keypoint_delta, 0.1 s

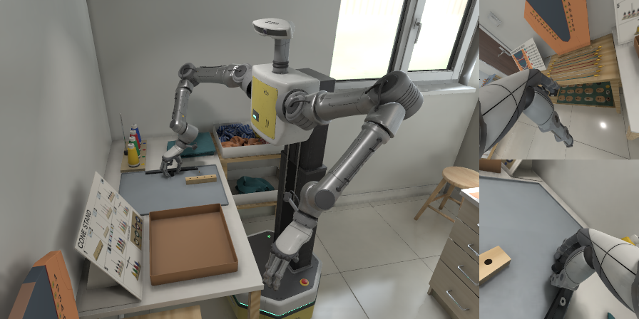R -330 926 1505, 0 100 0, -89 0 -46, 34, tips 14 26 134, 26 76 135, 7 75 136, -11 43 72. L 133 734 687, 0 100 0, 67 0 74, 104, tips 9 10 133, 25 -112 135, 6 -113 135, -11 -113 131. Base. Camera 948, 1 49 87, 100 -2 0

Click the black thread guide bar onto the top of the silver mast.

R500500500492500496508500504t500503500i500496500m500494500r500501499 L500500500 B500500500
